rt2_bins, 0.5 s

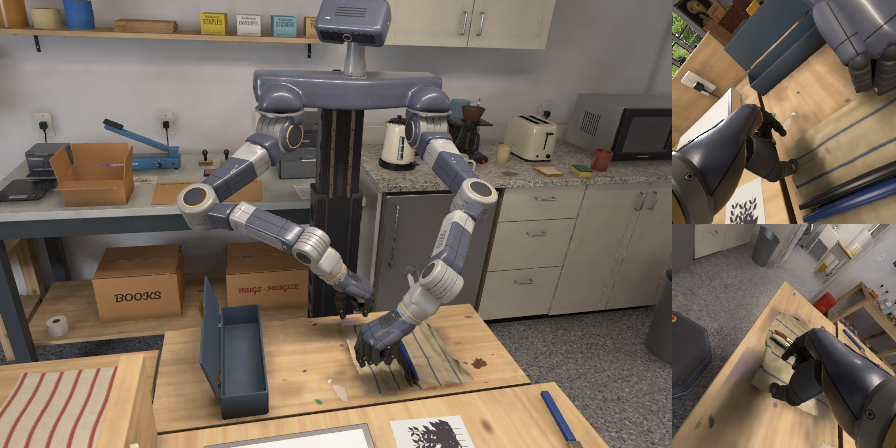R 411 -62 63, 0 1 -100, 1 100 1, 26, tips 15 18 124, 15 75 125, 6 44 74, -10 40 66, -21 39 59. L 583 -59 63, 0 -1 -100, 1 100 -1, 26, tips 15 -18 124, 15 -75 125, 6 -44 74, -10 -40 66, -21 -39 60. Base. Camera 1336 -342 777, -87 21 -44, 21 98 5

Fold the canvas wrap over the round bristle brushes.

0 129 129 116 128 128 128 186 128 128 128 128 128 128 128 128 128 128 128 128 128 128 128 128 129 116 128 128 128 185 128 128 128 128 128 128 128 128 128 128 128 128 128 128 128 128 128 128
